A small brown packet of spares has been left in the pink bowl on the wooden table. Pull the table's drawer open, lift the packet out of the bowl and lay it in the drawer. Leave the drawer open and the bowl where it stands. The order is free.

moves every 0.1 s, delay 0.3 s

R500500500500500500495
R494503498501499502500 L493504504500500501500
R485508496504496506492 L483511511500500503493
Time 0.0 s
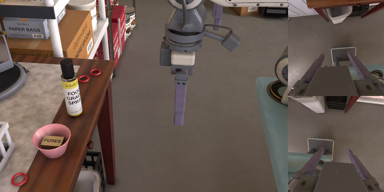C538 R553615490500600500512500599080e614548449 L517611384500600500512500599080e587548365

R472515491506494511500 L468520521501500506500
R460521487509491515490 L455527530501500508496
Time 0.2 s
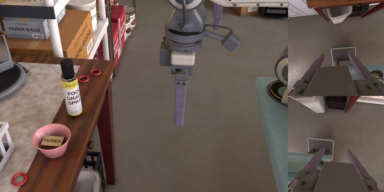C538 R553615490500600500512500599075e614548449 L517611384500600500512500599080e587548365

R449525483509490519500 L444532535501500509500
R442528479509489521489 L438535537501500510496
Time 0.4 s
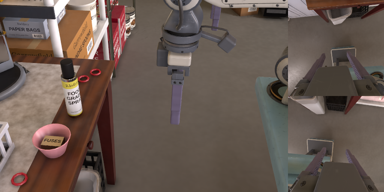C538 R551616489497600502510498599067e615548449 L514613386499600500512500599073e586548365

R437530474508489523500 L436536537502500511500
R434532470506489524490 L437536536502500511496
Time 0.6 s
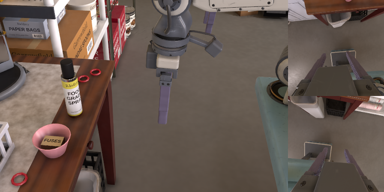C538 R545619487489599506506494600057e616548449 L507617390494600500512500599069e582549367

R433533468505490524500 L437536536502500511500
R433534466503490524489 L437537537502500511495
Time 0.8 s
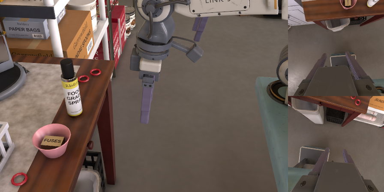C538 R536624484478597510501490599046e617548450 L497622396490599501512501599065e574551370

R433534465501491524500 L437537539502500511500
R433535463499492523489 L437538539502500512495
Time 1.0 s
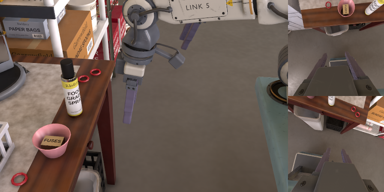C538 R525629480466593512497486599036e615548451 L488628401484599502512500599061e567553373

R433534462498492523500 L438539539502500512500
R434534460496493523493 L438541537502501513500
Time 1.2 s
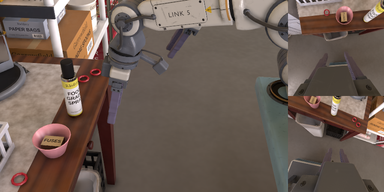C538 R515634475454588512494483598025e611547453 L478633407479598502512500599056e560557377

R435533457495493523500 L440543534501501512500
R437533455494494524495 L441545532501500511500
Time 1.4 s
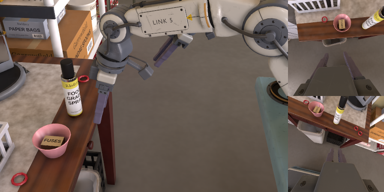C538 R505640469443582509492483598014e604547454 L468639413473596503512500599051e553562381

R439533453493494524500 L446547528501500508500
R441533454491494525500 L453548522501500505503
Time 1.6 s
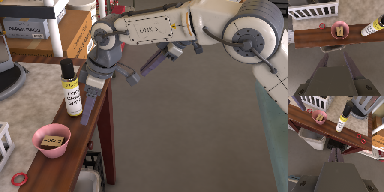C538 R494645464434575506490483598004e595548455 L459646419468595504512500599051e546568385

R444531455490494525500 L465541514
R447528456490494525500 L478529507500500501495
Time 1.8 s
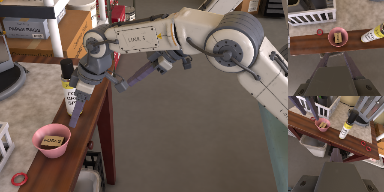C538 R485650457425566501489485598000e583551455 L450652424463593504512500599051e540575389

R452525459490495525500
R456523462490495525500 L495507500
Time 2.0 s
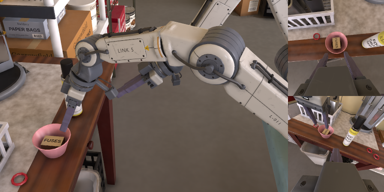C538 R475655450417556496487488598000e571556453 L443660427461592505512500599054e534584392

R462520467490495524500
R469517472491496521500 L499501500
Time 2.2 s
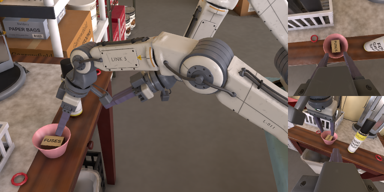C538 R467659443411545491486491599000e559563451 L439665428460592505512500599049e530591394

R478512480492497517500
R486509487495498512500
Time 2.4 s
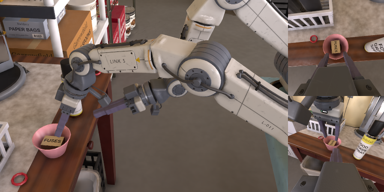C538 R460662437406532487485495599000e549571449 L439666428460592505512500599049e529593394

R493505493497498507500
R497503496
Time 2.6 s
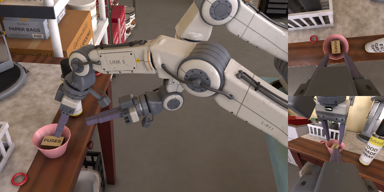C538 R456665433404521484483497598000e542580447 L439666428460592505512500599049e529594394

hold
hold
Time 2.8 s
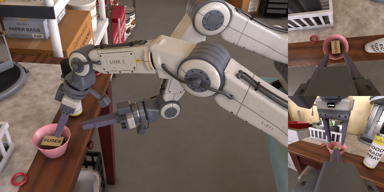C538 R453666431403514482482499598000e538586445 L439666428460592505512500599049e529594394

hold
R489502499 L496508501501500502500
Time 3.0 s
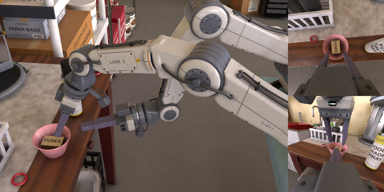C538 R453667430403512481481500598000e537589445 L439666428460592505512500599049e529594394

R478505498499501500500 L492517501501500503500
R469508498 L488526501501500503500
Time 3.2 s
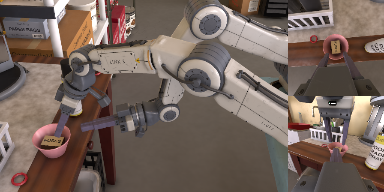C538 R453667430403512481481500598000e536589445 L439666428460592505512500599049e529594394

R468510498 L486529501500500503500
R475511498 L486528502
